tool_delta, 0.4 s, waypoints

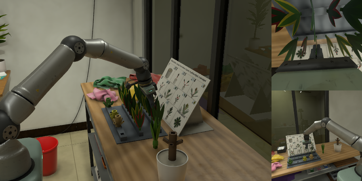R 72 597 1312, 25 97 8, -28 0 96, 2. Base. Camera 703, -1 37 93, 100 2 0

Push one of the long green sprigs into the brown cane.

R500480380513511504499 B500500500
